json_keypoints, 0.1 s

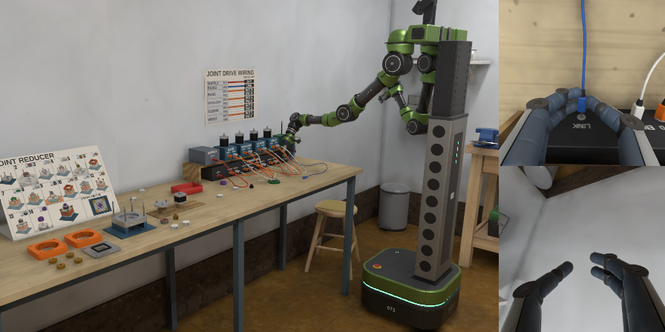R 492 -495 1170, 69 -41 -59, 34 91 -23, 25, tips 0 -21 145, 12 20 146, -12 20 146. L 694 305 856, 2 0 -100, 6 100 0, 6, tips 0 13 144, 12 -9 146, -12 -11 146. Base. Camera -916 2406 1443, 66 -72 -24, -74 -68 0
{"right": {"points": [409.5, -445.3, 1241.3, 484.9, -515.0, 1175.3, 500.1, -474.4, 1164.8], "thumb": [0.0, -21.5, 145.4], "index": [11.5, 20.3, 146.5], "middle": [-11.5, 20.1, 146.3]}, "left": {"points": [691.5, 305.6, 976.1, 694.7, 318.4, 856.1, 693.0, 292.5, 856.1], "thumb": [0.0, 12.9, 144.2], "index": [11.5, -8.9, 146.1], "middle": [-11.5, -11.4, 146.5]}, "base": [0.0, 0.0, 0.000]}

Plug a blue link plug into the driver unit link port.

{"right": {"points": [409.1, -445.2, 1241.4, 484.5, -514.9, 1175.4, 499.6, -474.4, 1165.0], "thumb": [0.0, -21.3, 145.3], "index": [11.5, 20.3, 146.9], "middle": [-11.5, 20.2, 146.3]}, "left": {"points": [697.2, 305.5, 976.2, 700.4, 315.4, 856.2, 699.1, 295.5, 856.2], "thumb": [0.0, 1.0, 139.5], "index": [11.5, 0.8, 142.5], "middle": [-11.5, -0.4, 142.2]}, "base": [0.0, 0.2, 0.000]}
